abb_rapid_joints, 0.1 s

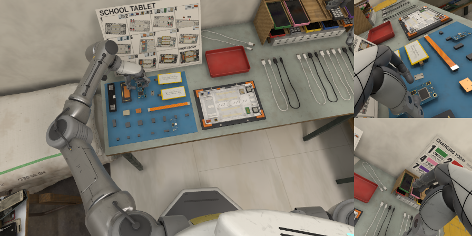R joints 82 81 -42 96 -95 92 -146, 592 -324 466, 0 0 -100, 100 0 0, 104, tips 9 -10 133, 25 112 135, 7 113 135, -11 113 131. L joints 54 47 -45 65 109 -83 -60, 667 283 39, -24 -7 -97, -11 99 -5, 14, tips 16 -30 122, 17 -73 124, 6 -47 80, -11 -44 72. Torso joints 732. Base. Camera 159 132 956, 36 -1 -93, -6 -100 -1
T_ROB_R: MoveAbsJ [82.4,81.1,-41.5,96.1,-95.4,91.7,-145.6], vmax, fine, tool0;
T_ROB_R: g_MoveTo 103.7;
T_ROB_R: Set_thumb [8.8,-9.9,133.1];
T_ROB_R: Set_index [24.9,112.2,134.9];
T_ROB_R: Set_middle [6.5,112.7,135.3];
T_ROB_R: Set_ring [-11.4,113.1,131.4];
T_ROB_L: MoveAbsJ [53.8,47.0,-44.5,65.1,108.7,-83.3,-60.0], vmax, fine, tool0;
T_ROB_L: g_MoveTo 14.0;
T_ROB_L: Set_thumb [16.2,-29.6,122.3];
T_ROB_L: Set_index [17.5,-72.7,124.0];
T_ROB_L: Set_middle [6.5,-46.9,80.2];
T_ROB_L: Set_ring [-10.9,-43.7,71.6];
Set_torso [731.9];
Set_base [0.0,0.0,0.0];

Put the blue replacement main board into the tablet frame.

T_ROB_L: MoveAbsJ [53.9,46.9,-44.6,65.2,108.6,-83.1,-59.8], vmax, fine, tool0;
T_ROB_L: g_MoveTo 13.8;
T_ROB_L: Set_thumb [16.0,-29.5,122.3];
T_ROB_L: Set_index [17.2,-72.6,123.9];
T_ROB_L: Set_middle [6.3,-46.9,80.3];
T_ROB_L: Set_ring [-10.9,-43.9,71.2];
Set_base [0.0,-0.1,0.0];
